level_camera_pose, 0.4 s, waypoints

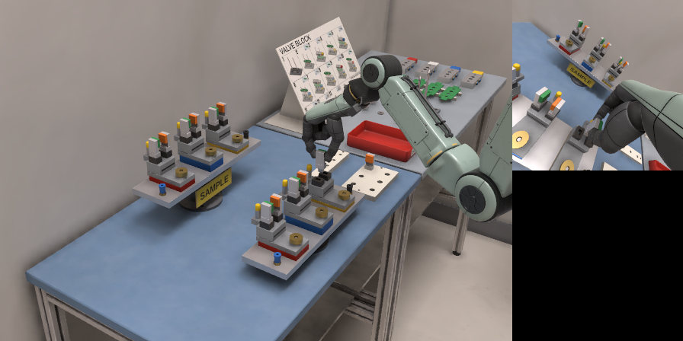R 161 720 1336, 1 100 0, -83 0 56, 6, tips 19 39 148, 21 74 149, 9 54 76, -13 52 68. Base. Camera 1763, 0 50 87, 100 0 0
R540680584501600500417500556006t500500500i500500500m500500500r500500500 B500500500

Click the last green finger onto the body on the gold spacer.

R539683582500600500417500556000t502516495i502484495m500499501
